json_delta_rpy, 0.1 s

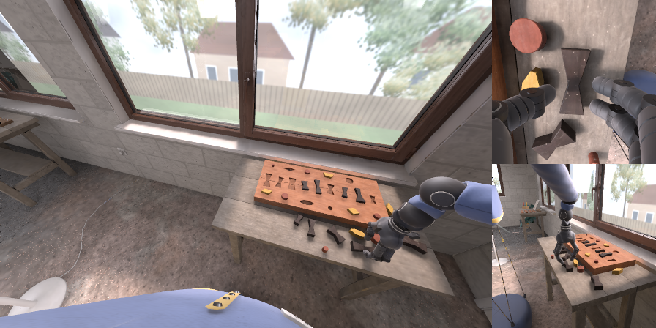R 520 -404 63, 0 0 -100, -100 0 0, 43, tips 0 -34 176, 15 31 178, -15 32 178. Base. Camera 133 16 791, 68 21 -71, 29 -96 -1

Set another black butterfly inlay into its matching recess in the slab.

{"arm": {"position": {"x": -0.4, "y": -1.1, "z": -6.3}, "grip": 0.25, "thumb": {"thumb_x": 0.0, "thumb_y": 3.8, "thumb_z": 0.1}, "index": {"index_x": 0.0, "index_y": -3.7, "index_z": 0.2}, "middle": {"middle_x": 0.0, "middle_y": -3.6, "middle_z": 0.1}}}
